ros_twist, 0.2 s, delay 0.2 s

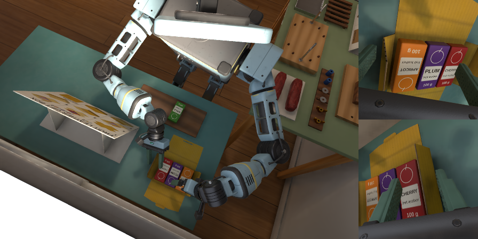R 573 102 61, 62 41 -67, 15 -90 -42, 48. L 593 268 71, 9 -40 -91, 15 -90 41, 110. Base. Camera 730 220 1069, -36 -13 -93, -54 84 9

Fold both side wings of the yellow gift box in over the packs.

right_twist: {linear: {x: -0.004, y: 0.032, z: 0.002}, angular: {x: 0.00, y: 0.00, z: 0.00}}
right_gripper: {position: 0.048}
left_twist: {linear: {x: 0.008, y: -0.031, z: 0.002}, angular: {x: 0.00, y: 0.00, z: 0.00}}
left_gripper: {position: 0.110}
cmd_vel: {linear: {x: 0.000, y: 0.000}, angular: {z: 0.00}}
